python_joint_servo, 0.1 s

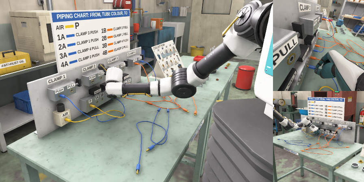R joints 23 34 58 -14 -83 132, 416 -668 61, 34 -33 -88, -70 -71 0, 0, tips 15 40 125, 16 57 126, 6 43 74, -10 40 66, -22 39 60. Torso joints 389. Base. Camera 434 385 528, -12 -92 -38, -99 13 1
arm.servo_j([0.393, 0.602, 1.010, -0.238, -1.441, 2.301])
arm.gripper.move(0.000)
arm.move_thumb(0.015, 0.040, 0.125)
arm.move_index(0.016, 0.057, 0.126)
arm.move_middle(0.006, 0.043, 0.074)
arm.move_ring(-0.010, 0.040, 0.066)
arm.move_little(-0.022, 0.039, 0.060)
torso.move(0.389)
base.move(0.000, 0.000, 0.000)

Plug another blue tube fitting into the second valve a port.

arm.servo_j([0.403, 0.600, 0.996, -0.242, -1.433, 2.299])
arm.move_thumb(0.015, 0.046, 0.125)
arm.move_index(0.016, 0.051, 0.125)
